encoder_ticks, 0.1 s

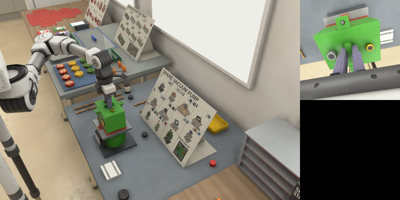R joints -65 97 80 134 78 92 110, 575 -16 235, -1 0 -100, 0 -100 0, 12. Torso joints 687. Base. Camera 312 -935 953, 36 71 -60, 88 -48 -3
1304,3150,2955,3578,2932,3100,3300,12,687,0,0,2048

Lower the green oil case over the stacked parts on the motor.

1303,3148,2959,3579,2936,3099,3300,0,687,0,0,2048
